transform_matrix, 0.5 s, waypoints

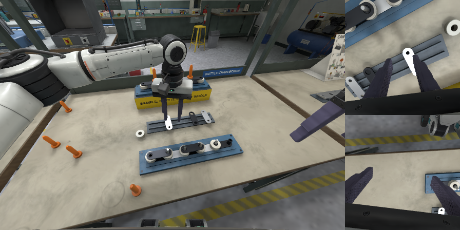R 315 -389 198, 0 0 -100, 0 100 0, 128. L 479 1 90, 0 0 -100, 12 99 0, 45. Base. Camera 150 0 448, 69 0 -72, 0 -100 0
right matrix: -1.000 0.000 0.000 0.315 0.000 1.000 0.001 -0.389 0.000 0.001 -1.000 0.198; gripper: 0.128
left matrix: -0.993 0.117 -0.003 0.479 0.117 0.993 -0.001 0.001 0.003 -0.002 -1.000 0.090; gripper: 0.045
base: 0.000 0.000 0.000

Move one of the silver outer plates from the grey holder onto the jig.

left matrix: -0.984 -0.177 -0.005 0.507 -0.177 0.984 -0.003 0.019 0.006 -0.002 -1.000 0.076
